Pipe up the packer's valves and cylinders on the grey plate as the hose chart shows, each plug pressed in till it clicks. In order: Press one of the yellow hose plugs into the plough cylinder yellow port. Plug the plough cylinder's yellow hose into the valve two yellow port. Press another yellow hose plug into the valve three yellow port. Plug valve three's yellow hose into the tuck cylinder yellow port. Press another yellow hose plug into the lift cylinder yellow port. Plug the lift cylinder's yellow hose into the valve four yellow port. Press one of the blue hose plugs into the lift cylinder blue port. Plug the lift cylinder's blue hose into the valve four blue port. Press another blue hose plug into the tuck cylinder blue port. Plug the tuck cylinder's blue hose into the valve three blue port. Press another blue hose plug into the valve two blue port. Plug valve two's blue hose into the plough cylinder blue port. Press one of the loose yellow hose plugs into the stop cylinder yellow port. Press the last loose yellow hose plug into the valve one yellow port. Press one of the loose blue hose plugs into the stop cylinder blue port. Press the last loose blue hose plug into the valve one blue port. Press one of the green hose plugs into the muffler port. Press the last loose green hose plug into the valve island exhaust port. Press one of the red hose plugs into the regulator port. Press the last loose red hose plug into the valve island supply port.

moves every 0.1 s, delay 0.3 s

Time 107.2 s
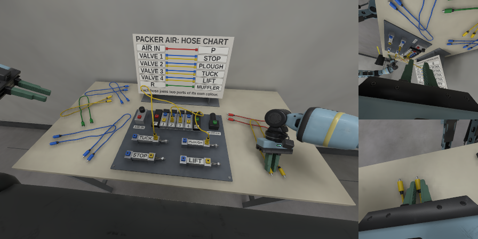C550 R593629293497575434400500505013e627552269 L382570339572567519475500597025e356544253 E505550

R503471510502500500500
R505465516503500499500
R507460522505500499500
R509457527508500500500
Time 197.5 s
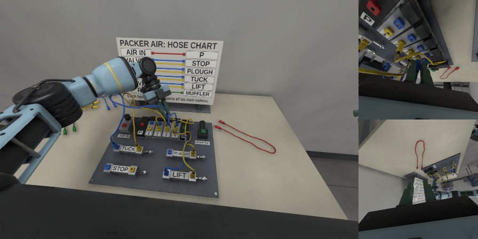C550 R635570315433567532457500410025e645544226 L486605347537582456577500564012e418554310 E505550

hold
L500503499
L500506498
L500509498e499501500
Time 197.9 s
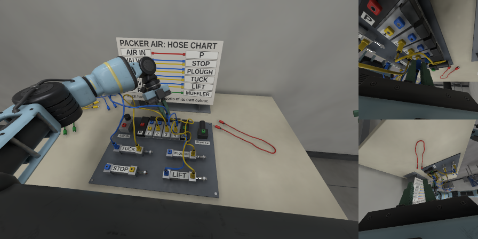C550 R635570315433567532457500410025e645544226 L486605347537582456577500564012e418554310 E505550

L500511499
L500510500
L500508501
L500506502
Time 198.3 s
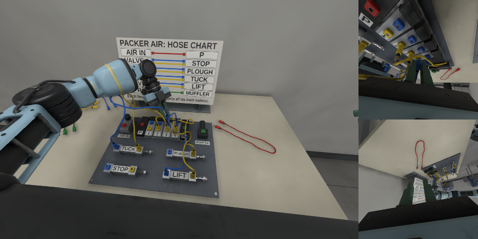C550 R635570315433567532457500410025e645544226 L486607346537582456577500564012e418554310 E505550

L500504502
hold
hold
hold
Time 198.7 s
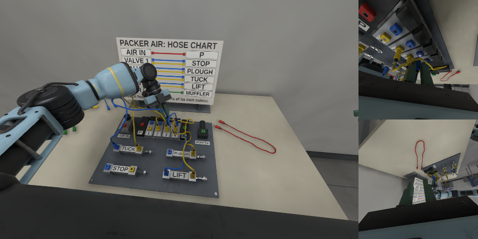C550 R635570315433567532457500410025e645544226 L485611346537582456577500564012e419556310 E505550

L501501500500500501500
L501502500499500501500
L501504500
L500507500
L500509500
L500510500
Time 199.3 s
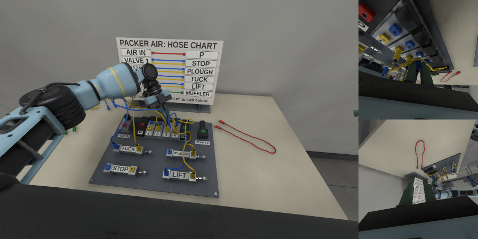C550 R635570315433567532457500410025e645544226 L486611346536582455577501564012e420556310 E505550

L500512500
L500514500
L500513500
L500510500
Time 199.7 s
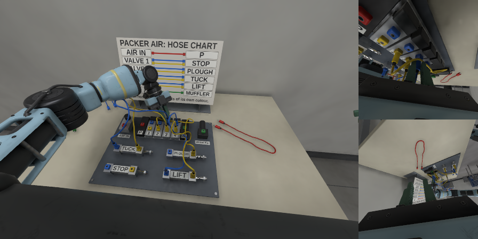C550 R635570315433567532457500410025e645544226 L486613347537581455577501564012e421558310 E505550

L500506500
L500503500
L500500500
L500499500
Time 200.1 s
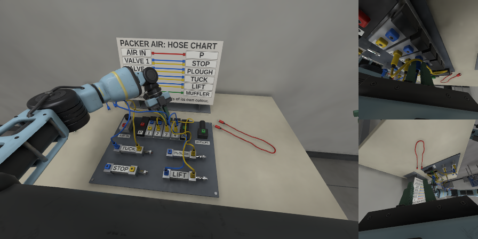C550 R635570315433567532457500410025e645544226 L486615347537581454577501564012e421559310 E505550

L500498500
hold
hold
L500506500
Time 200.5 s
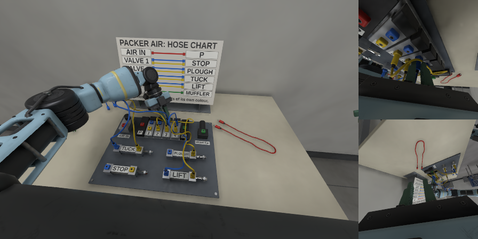C550 R635570315433567532457500410025e645544226 L486614346536582455577501564012e421558310 E505550

L499512500
L499513500
hold
L499507500e499498500
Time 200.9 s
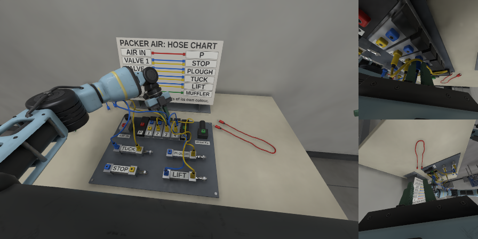C550 R635570315433567532457500410025e645544226 L486615347537581455577501564012e421559310 E505550

L499502500501500502516
L500501500
hold
L500500499500500500500
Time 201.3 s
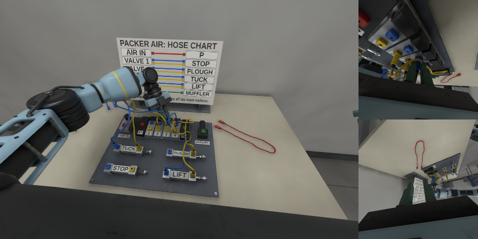C550 R635570315433567532457500410025e645544226 L486615347537581454577501564012e421559310 E505550

L499499500
L496494503
L494486507
L491478511
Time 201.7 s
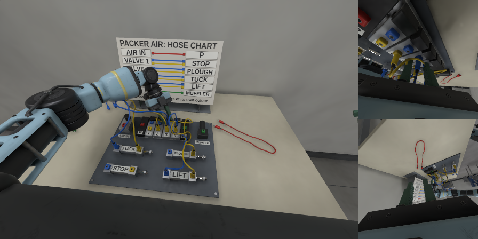C550 R635570315433567532457500410025e645544226 L486615347536581455577501564028e421558310 E505550

L489472515
L487468518
L486465519
L487462518
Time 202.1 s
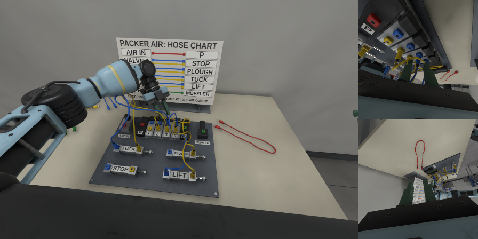C550 R635570315433567532457500410025e645544226 L482607350536582455577501564028e421555310 E505550

L488461516500500500497
L491463511
L494467507
L496474504
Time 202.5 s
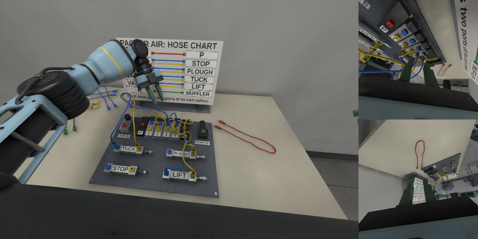C550 R635570315433567532457500410025e645544226 L476591358537581455577501564026e426548312 E505550

L497480503
L498485503
L499490501
L500495500
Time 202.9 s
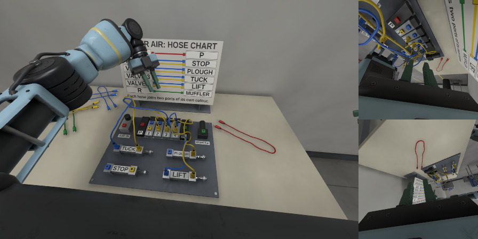C550 R635570315433567532457500410025e645544226 L474578361537581455577501564025e431540312 E505550

hold
hold
hold
B500501500
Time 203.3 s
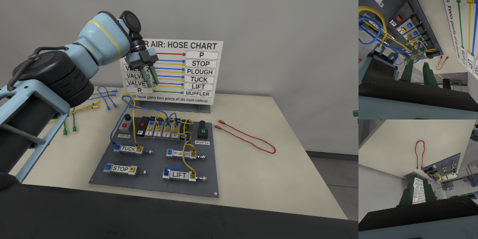C550 R635570315433567532457500410025e645544226 L473574362537581455577501564025e434538312 E505550

B501504500
B503508500
B504513500
B506518500
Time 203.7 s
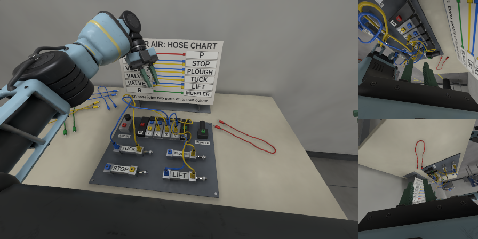C550 R635570315433567532457500410025e645544226 L473574362536581455577501564025e434537312 E505550

B507522500
B508526500
B509529500
B511532499
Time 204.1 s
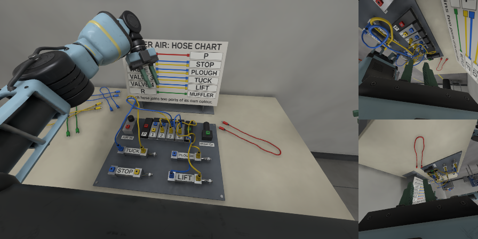C550 R635570315433567532457500409025e645544226 L473574362536581455577501564025e434538312 E505550

B511534499
B511535500
B512536500
B512536500
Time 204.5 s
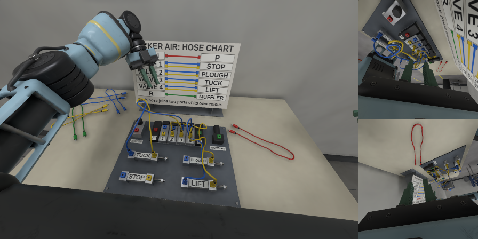C550 R635570315433567532457500410025e645544226 L473574362536581455577501564025e434537312 E505550

B512536500
B511535500
B511534499
B510532499
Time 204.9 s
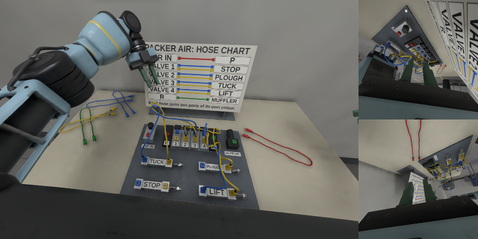C550 R635570315433567532457500410025e647544225 L473574362536581455577501564025e436537311 E505550

B509528500
B508524500
B507521500
B506517500
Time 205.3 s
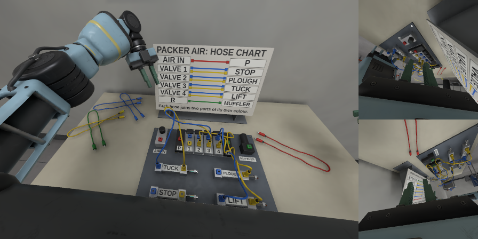C550 R635570315433567532457500410025e647544225 L473574362537581455577501564025e436537312 E505550

B504513500
B502508500
hold
hold
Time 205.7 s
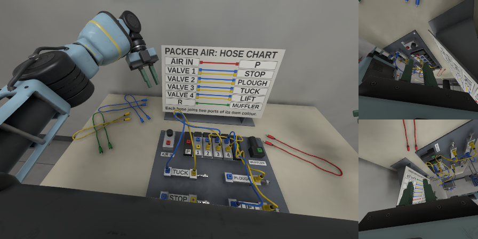C550 R635570315433567532457500410025e646544226 L474574362537581455577501564025e435538312 E505550

hold
hold
hold
hold
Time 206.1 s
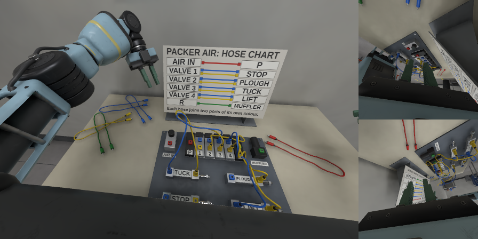C550 R635570315433567532457500410025e645544226 L473574362536581455577501564025e434538312 E505550

hold
L501500500500499500500
L500501501499497501500
L500502501498496502500
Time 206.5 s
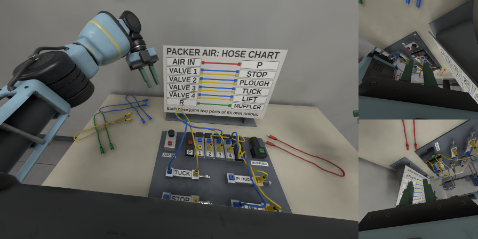C550 R635570315433567532457500410025e645544226 L473574362536581455577501564025e434538312 E505550

L501503501498495502500
L501503502498493503500
L500503502498491503500
L501504502497490503500
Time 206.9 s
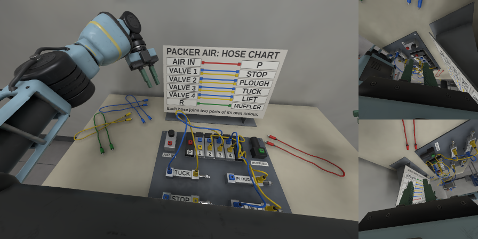C550 R635570315433567532457500410025e645544226 L474575362537581455574504567025e434538312 E505550

L501505503497489504500
L502505503496488505500
L501505503496486505500
L501505504495485504500e495508500
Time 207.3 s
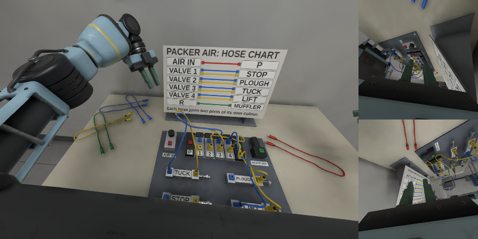C550 R635570315433567532457500410025e645544226 L474576363539581457563510577025e433539312 E505550

L501505505495484504500e497508500
L502506505494483505500e497507499
L501506505494482506500e495506499
L501507505493480506500
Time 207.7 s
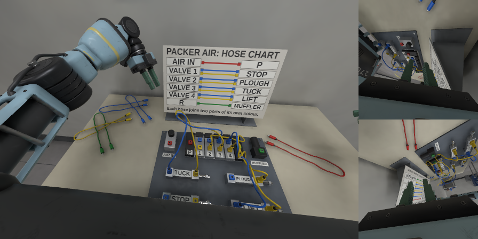C550 R635570315433567532457500410025e645544226 L474579365543581460544520587025e431541312 E505550

L501505506493479505500
L500506506492478505500
L500506507491477505500
L501505507491477505500e496509499
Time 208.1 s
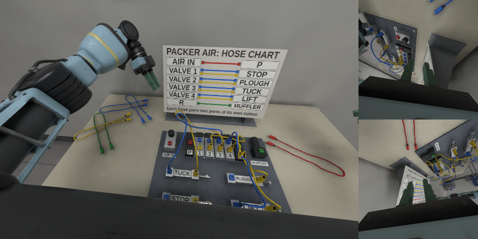C550 R635570315433567532457500410025e645544226 L475581367546581465516531594025e429544312 E505550

L500505507491476505500e494511499
L499506508490474504500e492509500
L499505509489474504500e494508498
L499504509489474504500
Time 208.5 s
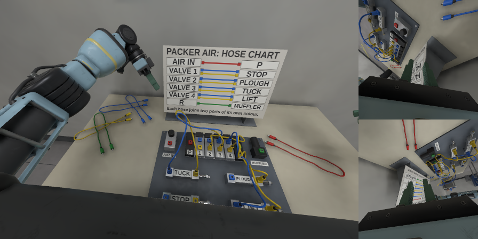C550 R635570315433567532457500410025e645544226 L475584370551581471480544588025e426547312 E505550

L499503509488473503500
L497503509488472502500
L496503510488472501500e491511497
L496502511487472501500e494511497
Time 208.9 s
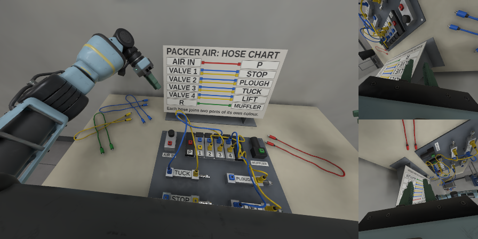C550 R635570315433567532457500410025e645544226 L475586374556580480446554564025e423550311 E505550

L496502511487472500500e493509498
L495502511486471500500e492509497
L494500511486472499500e493508496
L494501510486472498500
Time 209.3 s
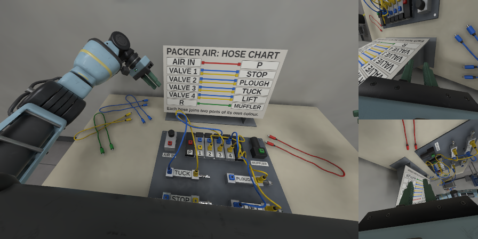C550 R635570315433567532457500410025e645544226 L473587378561578490425562525025e420554310 E505550

L493499511486472497500
L492498511486473496500
L491499511486473495500e493510496
L490498511487473495500e493511496
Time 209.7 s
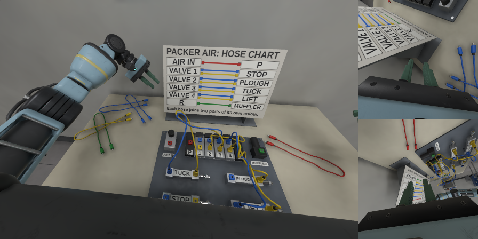C550 R635570315433567532457500410025e645544226 L470587383565576501426564478025e417558309 E505550

L490498511487474495500e492508496
L490497511487475494500e492507496
L489498510487476493500e493508496
L488496510487476492500e492506496
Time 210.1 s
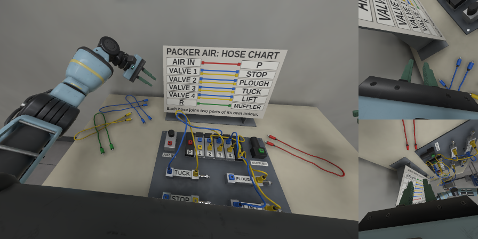C550 R635570315433567532457500410025e645544226 L466586388568572513448559439025e413561307 E505550

L488496510488477492500e493506496
L489497509488479492500e494507496
L489496509489480492500e494505497
L488496509489480492500e494505496
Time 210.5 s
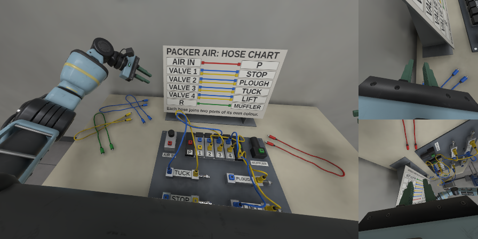C550 R635570315433567532457500410025e645544226 L461585392569569524482548414025e410564306 E505550

L488495508490482492500e495504496
L488496507491483492500e494505496
L489496506492484492500e494505496
L489496506493485492500e495505496
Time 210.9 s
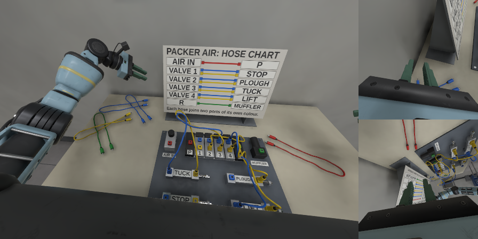C550 R635570315433567532457500410025e645544226 L456583396568565534515533407025e407566304 E505550

L490496505493487493500e496504497
L491497505493488493500
L492498505494489494500
L492496504496491495500
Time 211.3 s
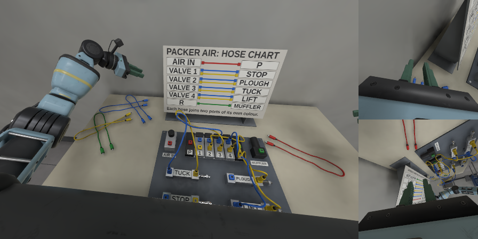C550 R635570315433567532457500410025e645544226 L451581399567561542539518410025e405568302 E505550

L493497503496492495500
L495498502497493495500
L496499502497495496500
L496499502498496498500
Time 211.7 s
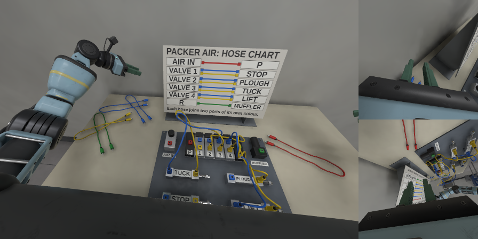C550 R635570315433567532457500410025e645544226 L447580401565559548556505417025e403569301 E505550

L497498501499497499500
hold
hold
L500502500
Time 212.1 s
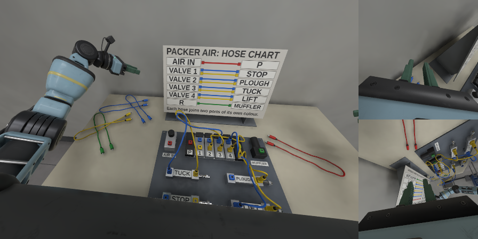C550 R635570315433567532457500410025e645544226 L446579401565558550561501421025e402570301 E505550

L500509500
L500517500
L501527500
L501536500
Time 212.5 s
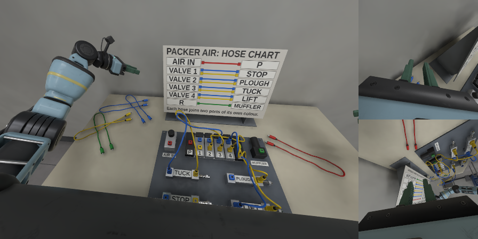C550 R635570315433567532457500410025e645544226 L445580401564558550561501421025e402570300 E505550

L500544500
L500546500
L500543500
L500537500
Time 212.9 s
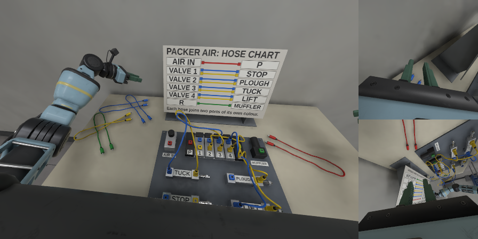C550 R635570315433567532457500410025e645544226 L445593401564558550561500421025e403575299 E505550

L501530500
L500524500
L500518500
L500511500
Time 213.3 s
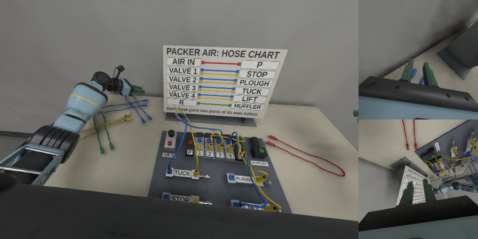C550 R635570315433567532457500410025e645544226 L446611401565557550561500421025e406582297 E505550

L500505500
hold
hold
L499505501499501500500
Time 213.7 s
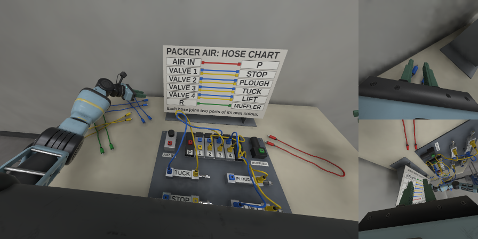C550 R635570315433567532457500410025e645544226 L446618401565557550561500421025e409584297 E505550

L499511502499502500500
L500518503500503499500
L501522503501504500500
L501519501500503500500
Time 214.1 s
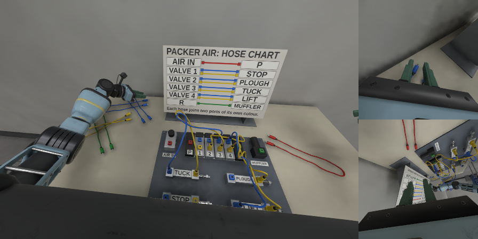C550 R635570315433567532457500410025e645544226 L445619402565558549560500420025e410583297 E505550

L500512500
L499508500
L500505500
hold
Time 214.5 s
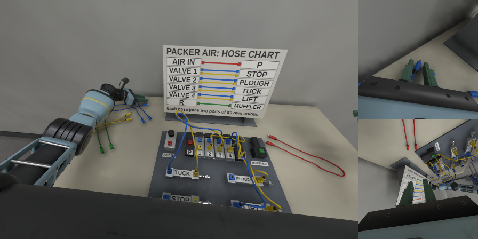C550 R635570315433567532457500410025e645544226 L446627402568557546557499418025e416579302 E505550

hold
L500501500500500501475
hold
L500501500500500500500
